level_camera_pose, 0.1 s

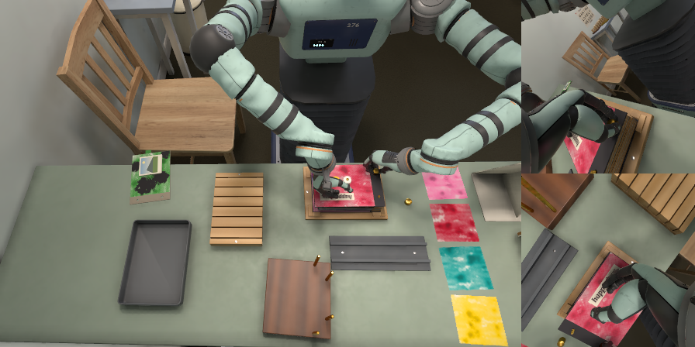R 168 793 340, 80 57 -19, -55 82 14, 36, tips 13 15 105, 20 63 105, 5 63 106. L 273 811 407, 0 100 0, 88 0 -48, 3, tips 16 -32 103, 19 -47 105, 5 -48 105. Base. Camera 883, -5 89 45, 100 5 0
R542698335580557481445582514036t500500500i500500500m500500500 L568703352500600500588500452003t500500500i500500500m500500500 B500500500

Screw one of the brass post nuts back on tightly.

R542699335580556481445583514037t500501500m500502501 L568703352500600500567500425000t498497499i500500499m500501499
